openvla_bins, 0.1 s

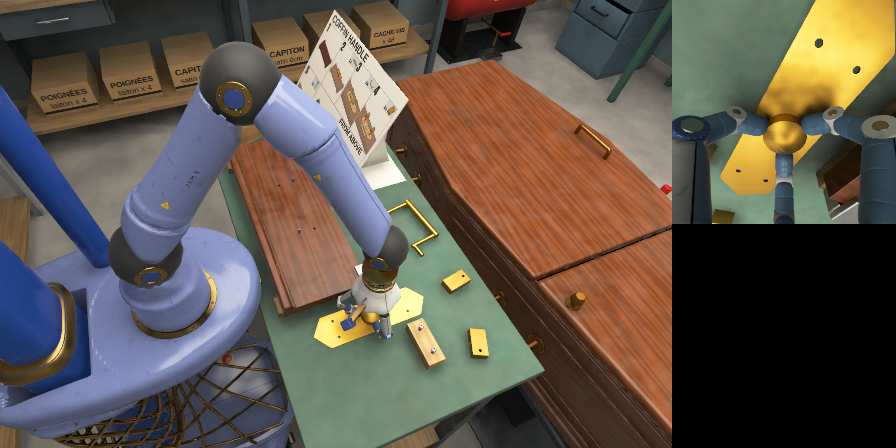R 73 191 872, -2 61 79, -38 -74 56, 33, tips 0 -24 132, 22 13 133, -21 12 132. Base. Camera 809, 2 -61 -79

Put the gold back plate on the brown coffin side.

128 122 120 128 128 128 33 128 128 128 128 128 128 128 128 128 128 128 128
